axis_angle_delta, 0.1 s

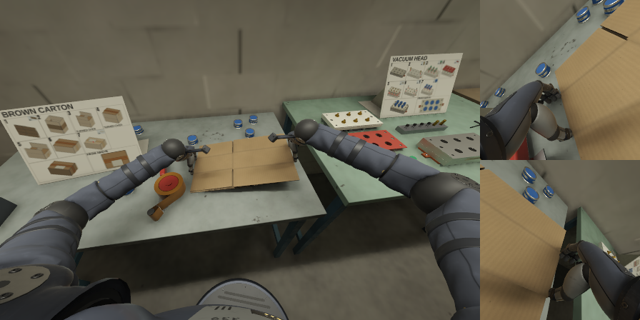R 666 -135 862, 4 -19 -98, 99 11 1, 70, tips 12 5 124, 19 89 125, 4 90 125, -12 90 122, -27 88 110. L 583 302 795, 0 0 -100, -97 -26 0, 70, tips 12 -4 125, 20 -89 125, 4 -90 125, -12 -90 122, -27 -91 108. Base. Head 9 47. Camera 129 12 1358, 67 11 -73, 16 -99 0

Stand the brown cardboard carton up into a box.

right position: -0.3 1.4 2.6; rotation: -0.98 -0.14 0.14 3.7; gripper: 7.0; thumb: 0.6 -0.1 0.1; index: 0.2 0.0 0.0; middle: 0.0 -0.1 0.0; ring: 0.0 0.0 0.0; little: 0.0 0.3 -0.1
left position: 0.2 -1.1 -0.1; rotation: -0.99 -0.16 0.02 1.2; gripper: 7.1; thumb: 0.5 0.0 0.0; index: 0.2 0.0 0.0; middle: 0.0 0.0 0.0; ring: 0.0 0.0 0.0; little: 0.0 -0.1 0.0
base: 0.0 0.0 0.0
